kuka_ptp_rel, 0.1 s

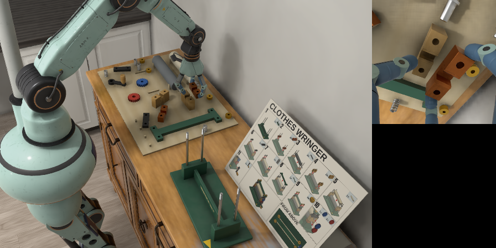R joints -8 42 91 -1 43 13, 547 77 84, 0 0 -100, 100 -8 0, 71, tips 0 -32 145, 47 23 147, -42 19 146. Torso joints 322. Base. Camera -50 -1070 1061, 33 67 -67, 90 -44 1

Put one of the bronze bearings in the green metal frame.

PTP_REL {A1 0.68, A2 -2.92, A3 0.82, A4 0.09, A5 1.90, A6 0.22}
GRIP(56.2)
